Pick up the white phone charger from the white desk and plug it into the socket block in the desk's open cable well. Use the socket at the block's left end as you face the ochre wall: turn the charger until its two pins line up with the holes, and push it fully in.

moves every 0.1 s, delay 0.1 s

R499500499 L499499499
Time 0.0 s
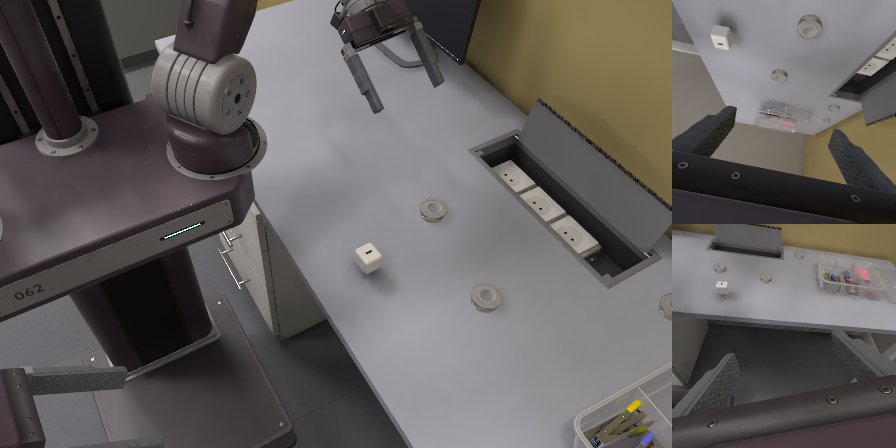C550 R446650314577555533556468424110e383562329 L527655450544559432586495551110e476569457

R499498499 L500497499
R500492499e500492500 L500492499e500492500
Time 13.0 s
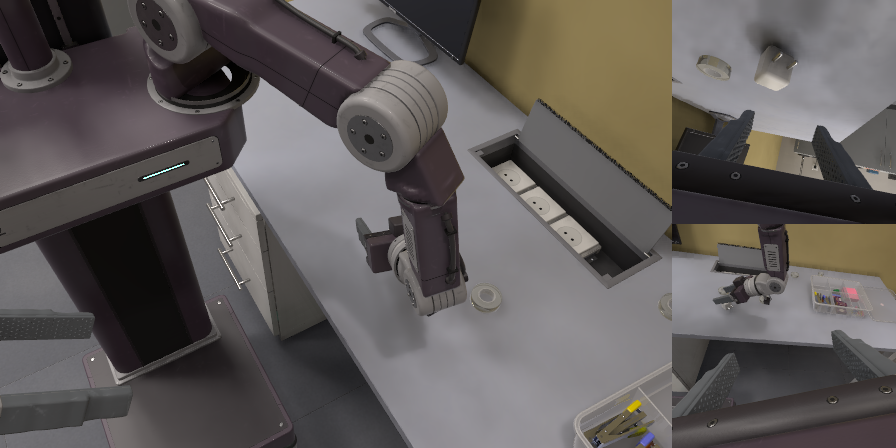C550 R446621314577555533556468424110e383532329 L515693417474552581405502468070e513598375

L486490505499472499500
L487490504499472500500
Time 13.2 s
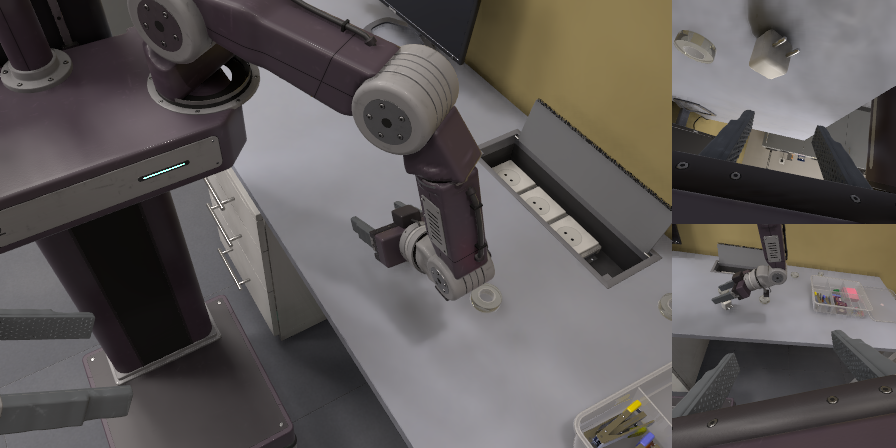C550 R446621314577555533556468424110e382532329 L512690418458553573414502449070e516597381

L489490503499473500500
L490490502500473500500
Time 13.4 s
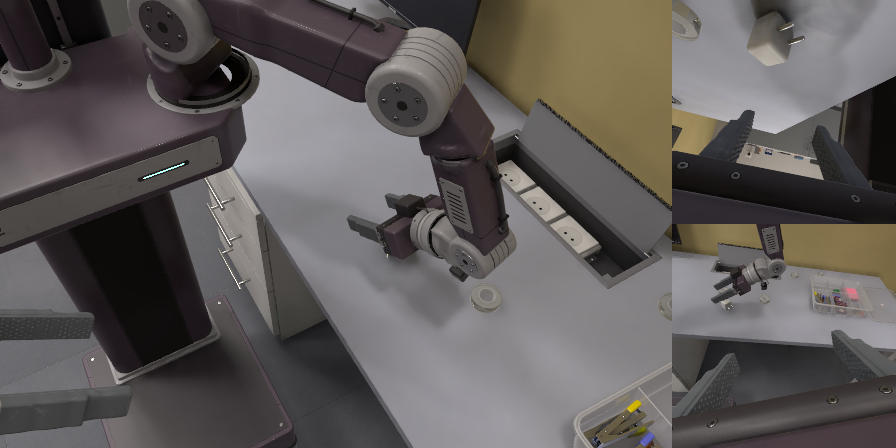C550 R446621314577555533556468424110e382532329 L510688418444554563426502433070e519596387

L491491501500473500500
L492491501499473500500
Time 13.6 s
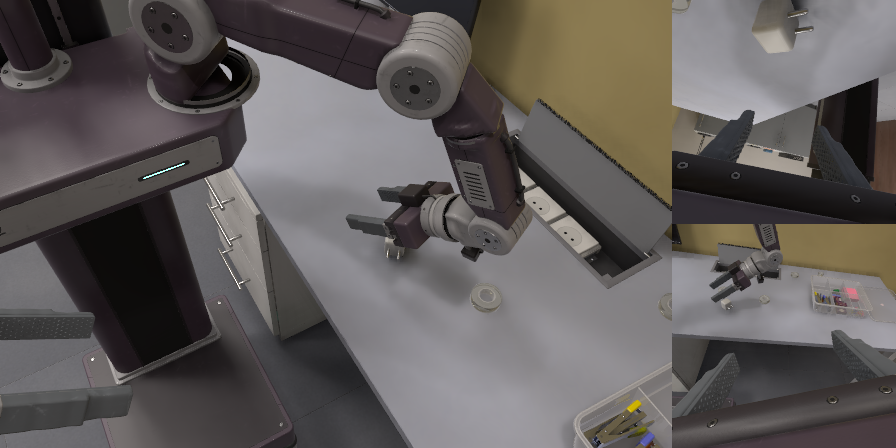C550 R446621314577555533556468424110e383533329 L509687418433554550441502419070e522596394

L494491500499472500500
L495492499499472500500
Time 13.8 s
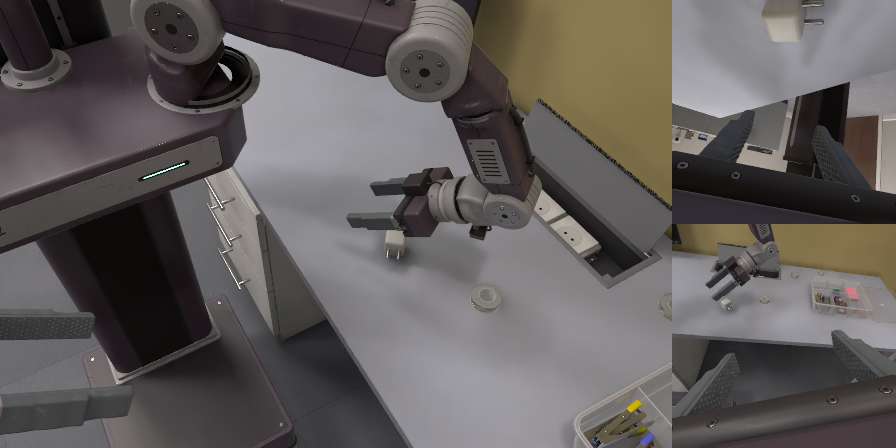C550 R446621314577555533556468424110e383533329 L508685418424555535459501409070e523595401

L496492499499473501500
L498492499499473501500
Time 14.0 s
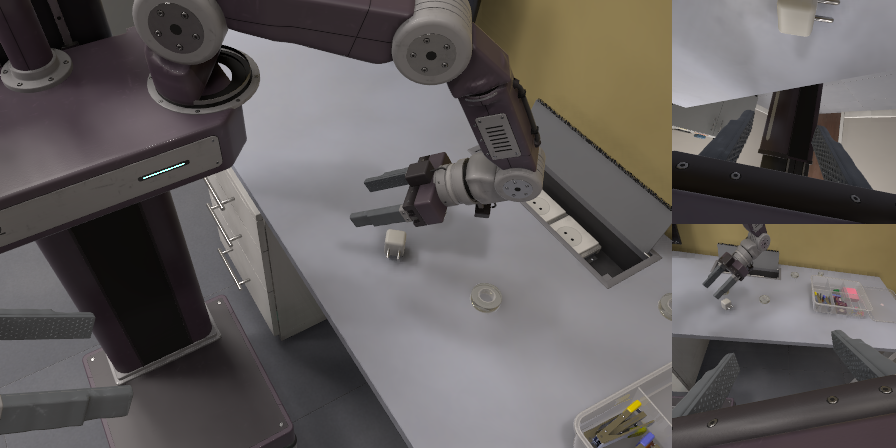C550 R446621314577555533556468424110e383533329 L507683418418554518478500402070e524595408

L499493499499473500500
L500493499499473500500
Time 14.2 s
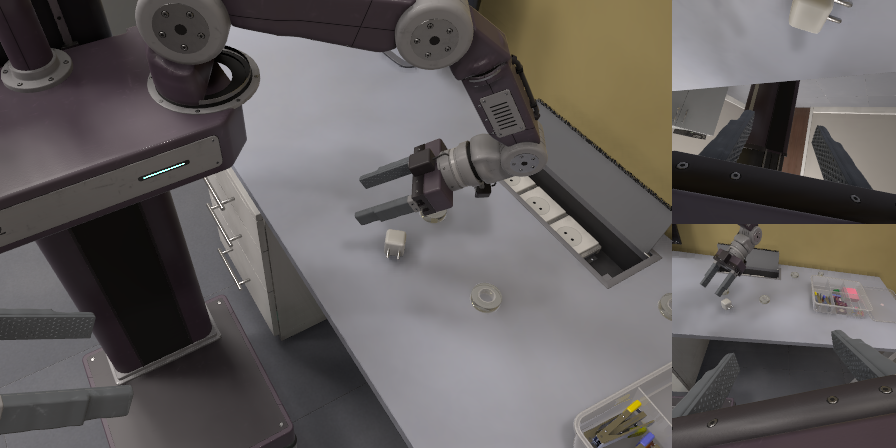C550 R446621314577555533556468424110e383533329 L507682418416554501499499400070e525595416

L501492499499473501500
L503493499499473501500
